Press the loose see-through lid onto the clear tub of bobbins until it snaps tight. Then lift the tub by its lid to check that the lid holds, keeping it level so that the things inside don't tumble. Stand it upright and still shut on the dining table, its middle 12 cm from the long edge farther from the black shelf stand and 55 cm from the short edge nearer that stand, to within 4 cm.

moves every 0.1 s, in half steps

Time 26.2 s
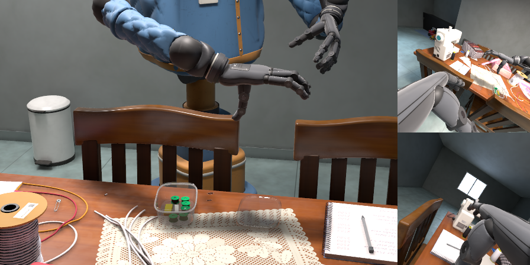C521 R536601541545589501587457475096t517463606i532630607m506631608r480630604e444554600 L569592631423558473453479586096t517513622i529394624m506393625r482393621e601594736

R467504486493494521500
R473502488496496517500
R481500495497498513500
R488498498498498509500
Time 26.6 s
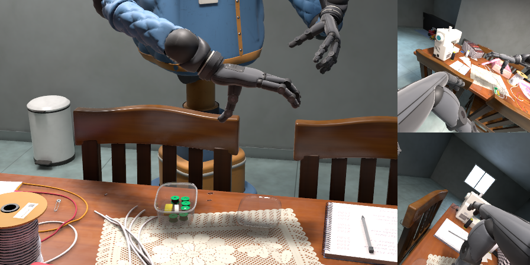C521 R530602537533594499592468480096t517463606i532630607m506631608r480630604e445550599 L569592631423558473453479586096t517513622i529394624m506393625r482393621e601594736

R493496499
hold
hold
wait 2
R499496507
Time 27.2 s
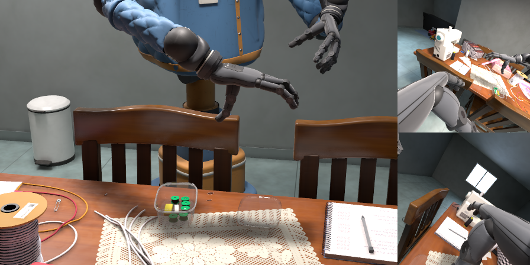C521 R529602537531595499593469480096t517463606i532630607m506631608r480630604e445549599 L569592631423558473453479586096t517513622i529394624m506393625r482393621e601594736

R499494507
hold
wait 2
R501498506 L500500503
R501506506e503512500 L500508503e500508497
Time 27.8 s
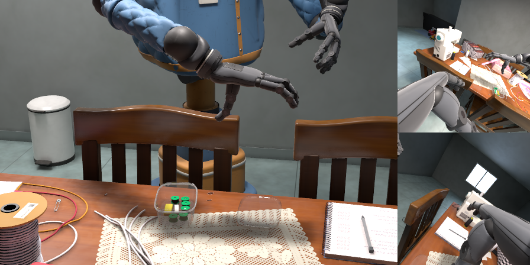C521 R529602538531595499593469480096t517463606i532630607m506631608r480630604e445549599 L569592631423558473453479586096t517513622i529394624m506393625r482393621e601594736

R499520504e501526498 L500520503e503522497
R499534502e501538496 L499532502e504536495
R500542500e501546496 L500542500e503544497
R500550503e503552497 L500550503e500546500
